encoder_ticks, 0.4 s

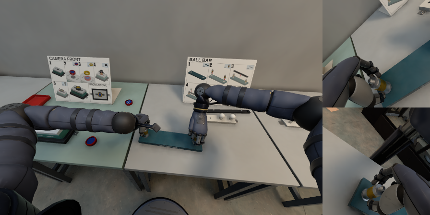R joints 91 27 -106 87 124 -94 -123, 437 -120 64, 0 1 -100, -100 2 0, 33, tips 15 23 124, 24 71 126, 6 70 125, -10 40 66, -22 39 60. L joints 76 51 -94 134 36 -81 86, 439 141 64, 0 -1 -100, -100 5 0, 33, tips 15 -23 124, 24 -70 126, 6 -71 125, -10 -40 66, -21 -39 60. Torso joints 693. Camera 131 12 557, 70 10 -71, 14 -99 0
3081,2354,841,3034,3457,984,650,33,15,23,124,24,71,126,6,70,125,-10,40,66,-22,39,60,2910,2627,984,3576,2463,1125,3023,33,15,-23,124,24,-70,126,6,-71,125,-10,-40,66,-21,-39,60,693

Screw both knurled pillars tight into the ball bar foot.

3083,2310,836,3029,3409,919,539,33,15,23,125,24,71,126,5,70,125,-10,40,66,-21,39,60,2891,2554,1003,3562,2464,964,3182,33,15,-23,124,24,-70,126,6,-71,125,-10,-40,66,-21,-39,60,693
